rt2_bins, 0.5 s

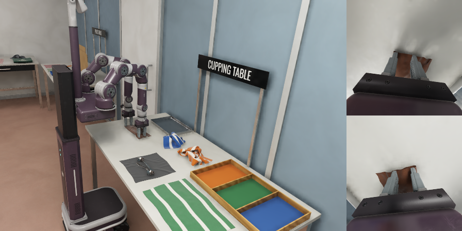R 356 -102 24, 0 0 -100, -100 -2 0, 36. L 350 128 23, 0 0 -100, 100 0 0, 36. Base. Camera -451 -1715 885, 52 77 -36, 84 -54 6

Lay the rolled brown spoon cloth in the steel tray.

0 129 128 120 128 128 128 158 128 128 120 128 128 128 157 128 128 128
